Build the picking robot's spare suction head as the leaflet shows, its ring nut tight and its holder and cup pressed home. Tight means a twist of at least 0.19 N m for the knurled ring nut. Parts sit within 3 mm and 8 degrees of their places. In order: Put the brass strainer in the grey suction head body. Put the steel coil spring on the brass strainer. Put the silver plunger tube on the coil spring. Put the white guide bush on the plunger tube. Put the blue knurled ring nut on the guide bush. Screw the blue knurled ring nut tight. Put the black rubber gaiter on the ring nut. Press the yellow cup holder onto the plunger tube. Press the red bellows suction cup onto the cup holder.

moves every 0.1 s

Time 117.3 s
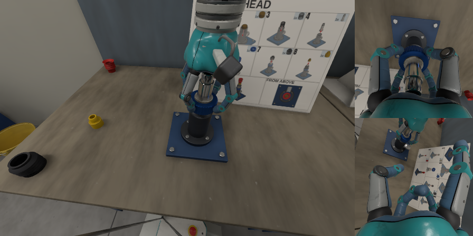C548 R565502296439571536551500586056t500465623i587500615m500534623r517500579e640457219 L511540304500600500422500438055t500534622i535500622m500465623r466500623e444468318 E516548

L500501499501553499500i488502497r511502497
L500500499501550499500i488502497r511502498
L500500499500532500500i488502497r511502498
Li488502497r511502497
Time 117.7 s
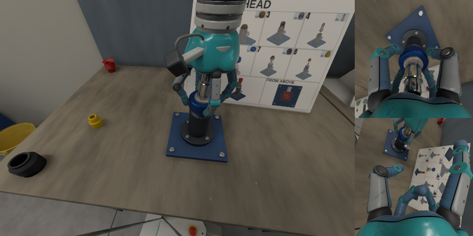C548 R565502296439571536551500586056t500465623i587500615m500534623r517500579e640457219 L511540304500600500400500490055t500534622i535500622m500465623r466500623e444467318 E516548

L500500499500502500500i488502497r511502497
Li488502497r511502497
Li488502497r510502498
Lt500495499i491502498m500508498r508502498
L500501499500498500500t500498500i497501500m500503500r503501500
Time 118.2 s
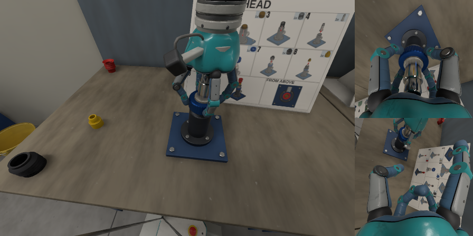C548 R565502296439571536551500586056t500465623i587500615m500534623r517500579e640457219 L511540304500600500400500491056t500534622i535500622m500465623r466500623e444467318 E516548

L500501499500496500500t500501500i501500500m500499500r499500500
L500500499500491500500t500502500i502500500m500498500r498500500
L500500499500484500500t500503500i503500500m500497500r497500500
L500500499500468500500t500504500i504500500m500496500r496500500
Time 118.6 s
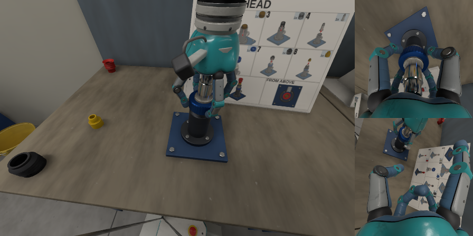C548 R565502296439571536551500586056t500465623i587500615m500534623r517500579e640457219 L511541304500600500404500473061t500537622i537500623m500463623r464500623e444467318 E516548

L500499499500452500500i503500500r496500500
L500498499499445501500t500503500i503500500m500497500r496500500
L500498500499445501500
L500499500500444501500
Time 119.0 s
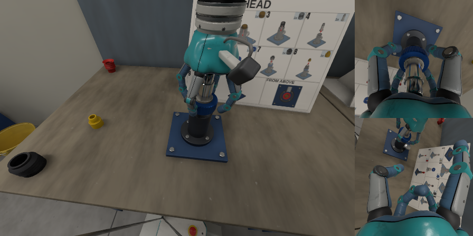C548 R565502296439571536551500586056t500465623i587500615m500534623r517500579e640457219 L512541304500600500452499412067t500540622i540500623m500460623r460500623e444469318 E516548

L500499499501444501500t500501500
L500499499500444500500t500501501
L500498499500444500500
L499498500500444501500
